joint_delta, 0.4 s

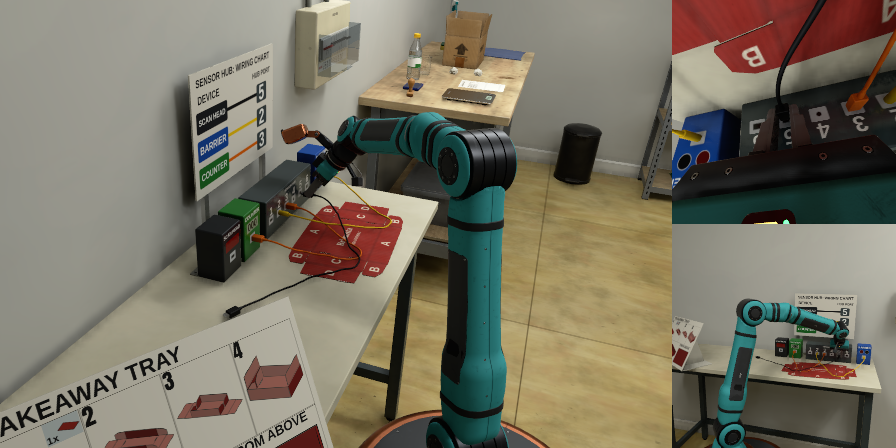R joints 108 7 101 32 52 -64, -80 -736 59, 28 -48 -83, 86 51 0, 16. Base. Camera 893 516 767, -58 -68 -45, -77 63 5

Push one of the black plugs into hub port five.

R490510488496497512484 B500500499
